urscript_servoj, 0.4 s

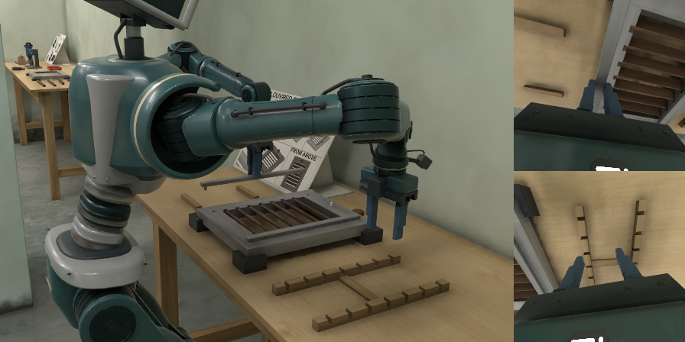R joints 112 57 -123 105 -82 74 -145, 446 -294 912, 0 0 -100, 15 -99 0, 58. L joints 104 41 -108 120 95 -77 77, 376 137 921, -1 0 -100, 0 -100 0, 17. Torso joints 368. Base. Camera -291 -1083 1344, 46 84 -29, 88 -48 1
servoj([1.9566, 0.9964, -2.1409, 1.8385, -1.4277, 1.2834, -2.5251]) # right
rq_move(121) # right
servoj([1.8118, 0.7094, -1.8920, 2.0873, 1.6614, -1.3478, 1.3361]) # left
rq_move(216) # left
set_torso([0.368])
set_base([0.000, 0.000, 0.0000])

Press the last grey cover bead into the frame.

servoj([1.7316, 0.5804, -1.9031, 2.0185, 1.5910, -1.2952, 1.4117]) # left
rq_move(253) # left
